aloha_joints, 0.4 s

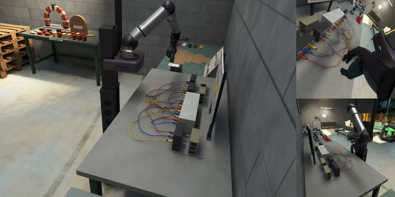R joints -26 50 35 90 141 -88 -5, 373 268 220, 0 0 -100, -16 -99 0, 24, tips 14 27 124, 23 67 126, 6 67 125, -10 40 66, -22 39 59. Torso joints 864. Base. Camera 359 -1482 855, -9 86 -51, 99 13 5
[-0.458, 0.867, 0.617, 1.574, 2.470, -1.542, -0.090, 0.26, 0.014, 0.027, 0.124, 0.023, 0.067, 0.126, 0.006, 0.067, 0.125, -0.010, 0.040, 0.066, -0.022, 0.039, 0.059, 0.864, 0.000, 0.000, 0.000]

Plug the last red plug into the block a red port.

done
